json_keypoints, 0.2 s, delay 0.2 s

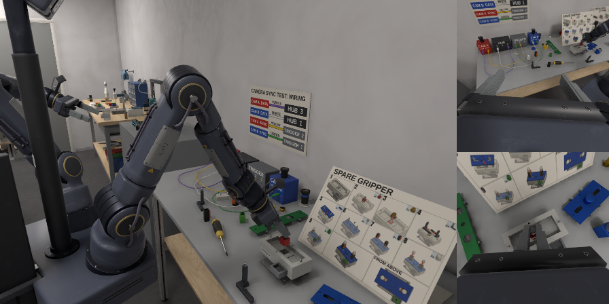R 448 -440 995, 48 -42 -77, -66 -75 0, 11. L 250 341 1284, 69 -58 -43, -66 -75 -5, 110. Base. Camera -253 -835 1497, 71 63 -30, 67 -75 0
{"right": {"points": [389.7, -390.2, 1087.2, 457.8, -428.7, 994.9, 437.6, -451.9, 994.8]}, "left": {"points": [167.1, 409.7, 1336.1, 207.5, 291.8, 1280.4, 293.0, 389.5, 1287.5]}, "base": [0.0, 0.0, 0.000]}

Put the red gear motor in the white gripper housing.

{"right": {"points": [389.7, -390.7, 1080.3, 454.6, -433.8, 988.4, 441.2, -449.2, 988.4]}, "left": {"points": [167.0, 409.8, 1336.0, 207.4, 291.9, 1280.4, 293.0, 389.5, 1287.5]}}
